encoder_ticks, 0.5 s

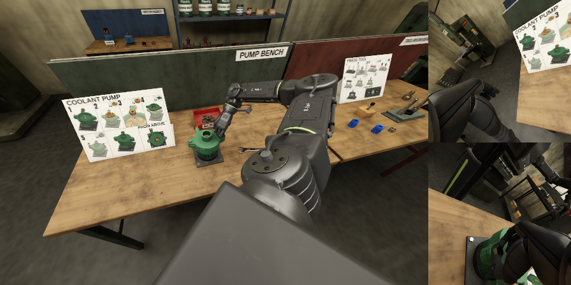R joints 54 96 -77 87 -42 77 56, 341 -482 119, 17 9 -98, -13 99 7, 6, tips 14 24 90, 16 50 91, 5 36 60, -8 34 53, -18 33 48. L joints 104 37 -91 105 68 -81 69, 559 102 305, 0 0 -100, -100 0 0, 81, tips 13 10 103, 18 -89 104, 3 -90 105, -11 -90 102, -24 -88 86. Torso joints 749. Base. Head -56 48. Camera 98 -67 598, 38 -56 -74, -83 -56 0
2666,3140,1174,3038,1573,2921,2688,6,14,24,90,16,50,91,5,36,60,-8,34,53,-18,33,48,3232,2473,1016,3238,2827,1129,2835,81,13,10,103,18,-89,104,3,-90,105,-11,-90,102,-24,-88,86,749,0,0,2048,1415,2589

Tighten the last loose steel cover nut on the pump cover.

2632,3241,1140,3157,1653,2656,2922,0,15,27,89,16,46,89,5,36,55,-8,34,50,-17,33,45,3233,2474,1016,3240,2827,1129,2835,81,13,10,103,18,-89,104,3,-90,105,-11,-90,102,-24,-88,86,749,0,0,2048,1417,2589
